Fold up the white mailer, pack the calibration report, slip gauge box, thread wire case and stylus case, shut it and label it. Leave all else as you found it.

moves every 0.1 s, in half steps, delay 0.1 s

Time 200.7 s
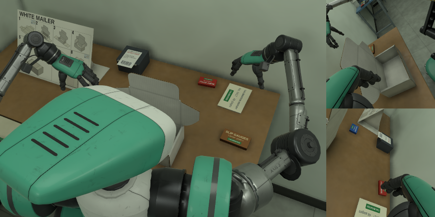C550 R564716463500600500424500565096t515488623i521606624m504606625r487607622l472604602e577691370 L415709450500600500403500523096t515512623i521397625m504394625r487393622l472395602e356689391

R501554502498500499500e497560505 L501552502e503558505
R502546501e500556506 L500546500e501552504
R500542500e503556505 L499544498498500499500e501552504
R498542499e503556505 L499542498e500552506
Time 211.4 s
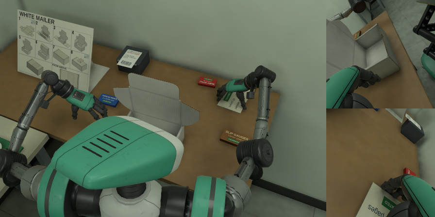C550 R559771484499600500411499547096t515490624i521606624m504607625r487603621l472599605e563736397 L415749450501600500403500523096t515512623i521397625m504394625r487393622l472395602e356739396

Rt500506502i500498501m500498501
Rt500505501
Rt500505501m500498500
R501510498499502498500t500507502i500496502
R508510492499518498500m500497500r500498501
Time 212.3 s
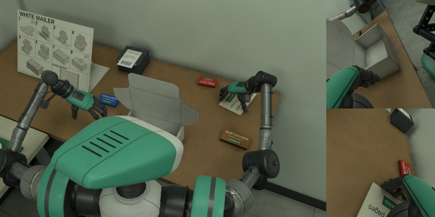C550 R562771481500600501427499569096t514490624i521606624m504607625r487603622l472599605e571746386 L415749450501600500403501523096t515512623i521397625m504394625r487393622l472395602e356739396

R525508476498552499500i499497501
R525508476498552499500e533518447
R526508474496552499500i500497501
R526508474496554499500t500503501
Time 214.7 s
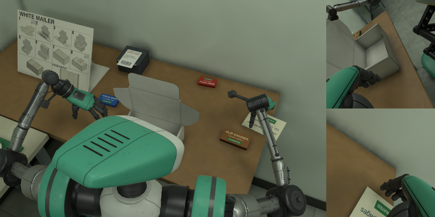C550 R581764461501600504549496587095t515489623i521602625m504595625r487593622l472596607e584752361 L415749450500600500403500523096t515512623i521397625m504394625r487393622l472395602e356739396

R511484490518464496500m500488500r500488500l500489501
R511486489518462496500i500504499m500488500r500488500l500487501
R511486489518462496500m500488500r500494500l500488500
R511486489517462498500t500509502i500499500m500501499r500509500l500508500
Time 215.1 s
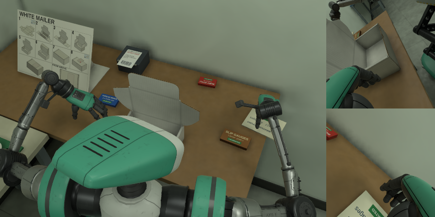C550 R583761460501599516525484596088t515488623i521602625m504580625r488578622l472581609e588750351 L415749450501600500403501523096t515512623i521397625m504394625r487393622l472395602e356739396

R511488489515464498500t500506501i500499500m500499500r500503500l500508500
R513492489515468500500t500509501i500495500m500496500r500495500l501497499
R513494489514468502500t500511500i500490500m500495500r500492500l501489500
R517498484518464503500t500512500i500488500m500496500r500495500l500496500
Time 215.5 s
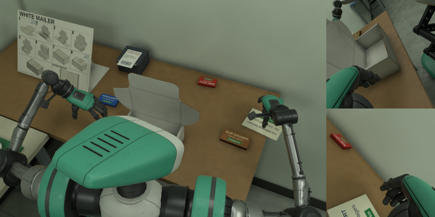C550 R585758458497596528499472596077t515496624i521600625m504575625r487578622l472582609e590748342 L415749450501600500403501523096t515512623i521397625m504394625r487393622l472395602e356739396

R523502477521458506500t500511500i500489500r500497500l500497500
R528508472523460508500t500511500i500488500m500499500
R531512471522462512500t500511500i500488500
R529516470521464514500t500512500i500488500
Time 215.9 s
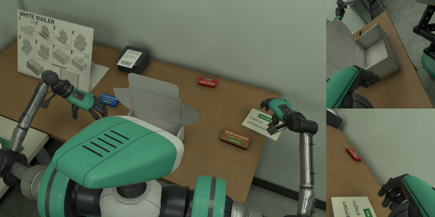C550 R589758454484590539474458587052t515510625i521585626m504571625r487572622l473575609e588752338 L415749450501600500403501523096t515512623i521397625m504394625r487393622l472395602e356739396

R529516470521464514500t500502500i500499500
R529518470519464513500t500505499i500498500m500498500
R528518472519464513500t499503500i500496500m500501500
R526518472519464513500t500504500i500496500m500499500
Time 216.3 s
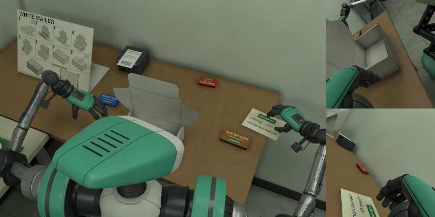C550 R595761448464581547459441570040t515519624i521577626m504571625r487572622l473574609e584759342 L415749450501600500403501523096t515512623i521397625m504394625r487393622l472395602e356739396

R526516472520464511500t499500500m500501500
R528516472518464511500t500501500i500499500
R526516474517464513500
R515510481512474509500i500499500
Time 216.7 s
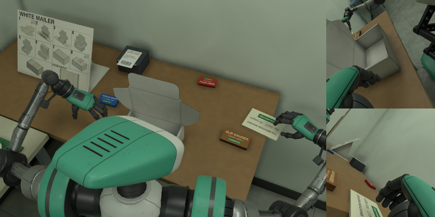C550 R600764442445569547450428548035t515522624i521572626m504571625r487572622l473574609e584756352 L415749450500600500403500523096t515512623i521397625m504394625r487393622l472395602e356739396

R504504493
hold
Rt500499500
hold
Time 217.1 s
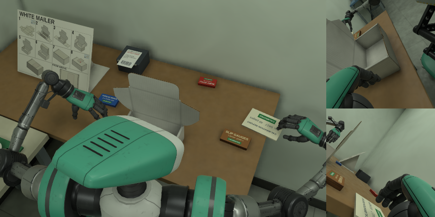C550 R602766440437564544448423537033t515523624i521572626m504571625r487572622l473574609e584752359 L415749450500600500403500523096t515512623i521397625m504394625r487393622l472395602e356739396

hold
hold
hold
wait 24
R495526505500498500500
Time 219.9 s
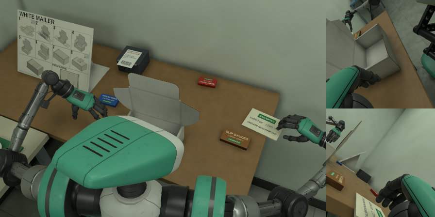C550 R602766440437564544448424538034t515522624i521571626m504571625r487572622l473574609e584752359 L415749450500600500403500523096t515512623i521397625m504394625r487393622l472395602e356739396

R487548511500496500500
R474542518500496500500
R470518521
R477504515
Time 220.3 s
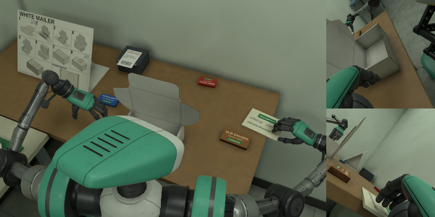C550 R597773443436564543447424537034t515522624i521571626m504571625r487572622l473574609e582754362 L415749450500600500403500523096t515512623i521397625m504394625r487393622l472395602e356739396

hold
R498500499
Rt500503500i500497500m500497500r500497500l500497500
Rt500505500i500494500m500495500r500494500l500495500
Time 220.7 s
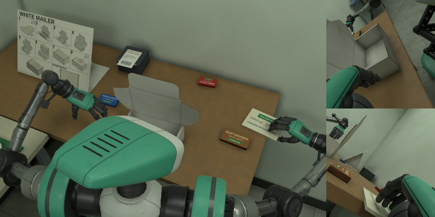C550 R596773444437565543447424537034t515522624i521571626m504571625r487572622l473574609e581755362 L415749450500600500403500523096t515512623i521397625m504394625r487393622l472395602e356739396

Rt500505500m500495500l500495500
Rt500505500i500494500m500495500r500494500l500495500
Rt500504500i500494500m500495500r500494500l500495500
Rt500504500i500494500m500495500r500494500l500495500
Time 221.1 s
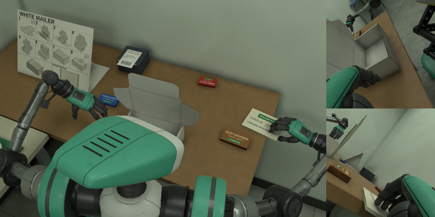C550 R596773444437564543447424537021t515528624i521564626m504565625r487565622l472567609e581755362 L415749450500600500403500523096t515512623i521397625m504394625r487393622l472395602e356739396

Rt500504500i500499500m500499500r500494500l500495500
Rt500505500m500501500r500494500l500495500
Rt500506498i500494498m500497499l500494500
Rt502523491i499485495m500492497r501495498
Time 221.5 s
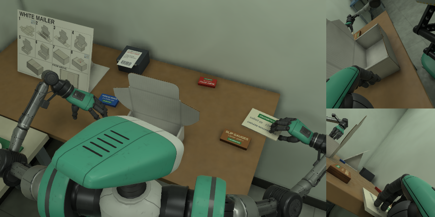C550 R596773444437564543447423536016t515531625i521562626m504564626r487560623l472561609e581755362 L415749450500600500403500523096t515512623i521397625m504394625r487393622l472395602e356739396

Rt505536482i499478491m500488495r501492497
Rt505539478i499477490m501487494r501491496
R500502500t505537480m501486494
R499494502t504534482r501490496
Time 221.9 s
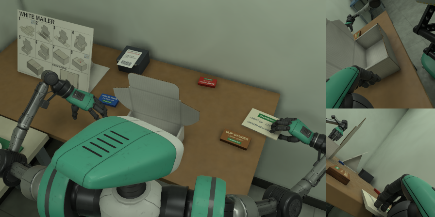C550 R596772443436563544448422535008t515538622i519560625m504563625r487560623l472557609e581755362 L415749450501600500403500523096t515512623i521397625m504394625r487393622l472395602e356739396

R497482505t505532483i502476489
R484458514
R466436526t505530484
R456424534t504530484i502476489m500487494l500499500
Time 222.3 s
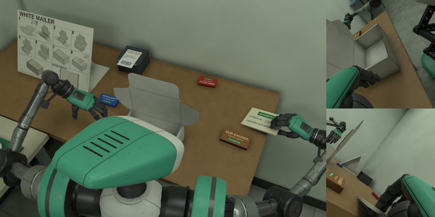C550 R594765445436563543448422535003t515540621i518557624m505559624r487556622l472557609e581755361 L415749450500600500403500523096t515512623i521397625m504394625r487393622l472395602e356740396

R454420533e502498499
R454420531t503530484i501476489m500490496l500498500e503492503
R457424528
R473450518t501528485i499474487
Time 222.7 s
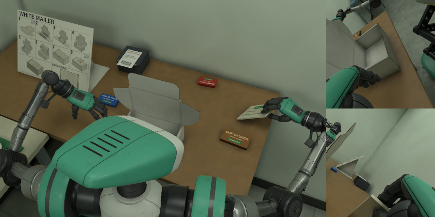C550 R584749452437565542447424537000t518544621i521558625m504556624r488553620l472556609e581755361 L415749450500600500403500523096t515512623i521397625m504394625r487393622l472395602e356739396

hold
Rt499525486i498471486m501490494
hold
hold
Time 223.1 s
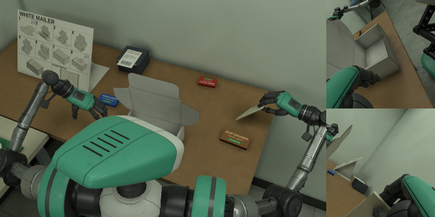C550 R582745454437565542447424537000t519545620i521559626m504556624r488553620l472555609e581755363 L415749450500600500403500523096t515512623i521397625m504394625r487393622l472395602e356739396

hold
Rt498525487i498471485
hold
hold
Rt497524487
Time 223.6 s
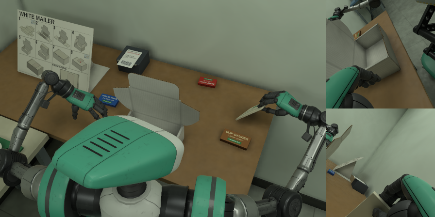C550 R582745454437565542447424537000t518544621i521559626m504556624r488553620l472555609e581755363 L415749450500600500403500523096t515512623i521397625m504394625r487393622l472395602e356739396

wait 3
R500494500 L501496498
R501484498502500501500t496524487m501489494r500497499e492492506 L501486498e504494501
R501468498e485478510 L499470498e508482500
R499456498e482460512 L499456498502500501500e511468499
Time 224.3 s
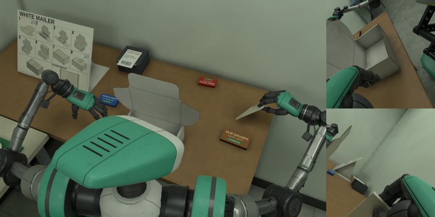C550 R582743454436564543447423536000t518544621i521559626m505556624r488553620l472555609e581754363 L415748450500600500403500523096t515512623i521397625m504394625r487393622l472395602e356739396

R499448498t495523488i498470484r501496499e485450510 L499450496e511462499
R499446498501500498500e487448509 L501448498e510460501
R501454498e488450507 L502454501e511460499
R500458500e488448505 L499456502e509460498
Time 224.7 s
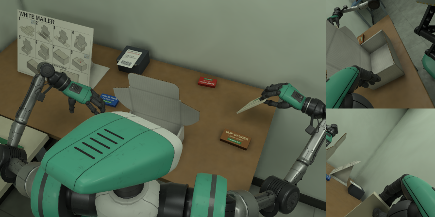C550 R582731453437564543447423536000t518544621i521558626m506556624r488553621l472555609e577742366 L415736449500600501403500523096t515512623i521397625m504394625r487393622l472395602e359729396

R500458500t494524488m499489494r500495498e491446504 L500458500e507460496
R500458500e491446504 L500458500e507460496
R500458500e491448504 L500460500e505458495
R500460500e493450504 L500460500e505460495
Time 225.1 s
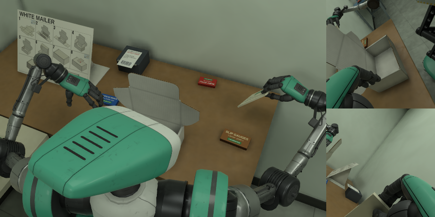C550 R582723453437564543447423536000t517543622i521558626m504555624r487553621l472555609e576733367 L415728449500600501403500523096t515512623i521397625m504394625r487393622l472395602e360723396

R500462500e493450502 L500462500e507462498
R500464500t496526486m501490494r501494498e493450502 L500462500e507462496
R500462500e493448504 L500460500e507460496
R500460500e493448504 L500460500e507460498
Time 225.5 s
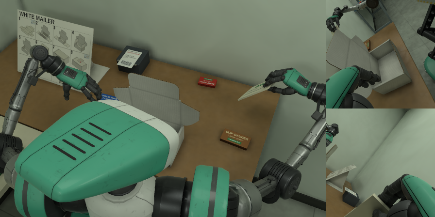C550 R582715453437564543447423536000t517543622i521557626m504555624r487552621l472555609e574722367 L415720450500600500403500523096t515512623i521397625m504394625r487393622l472395602e362714395

R500462500r501497498e493448504 L500462500e507462498
R500472500498500499500e491450504 L500470500e505464495
R500484500e491462504 L499482502e505474495
R500496500r501494497 L499496502498500499500
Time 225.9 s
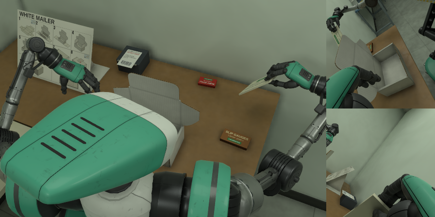C550 R582707454437565543447424536000t517543622i521557626m504555624r488553622l472555609e572709369 L415712450500600501403500523096t515512623i521397625m504394625r487393622l472395602e363704394

hold
R499500502 L502500501500500500500
hold
hold
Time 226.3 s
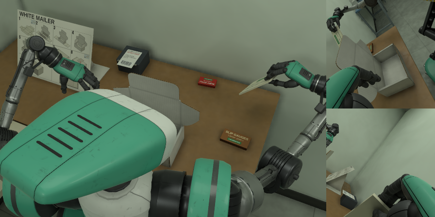C550 R582707454437565543446424537000t517543622i521558626m504555624r488552621l472555609e572709369 L415712450500600500403500523096t515512623i521397625m504394625r487393622l472395602e364705394

L499496498
hold
R500498500499500502500
R500498500
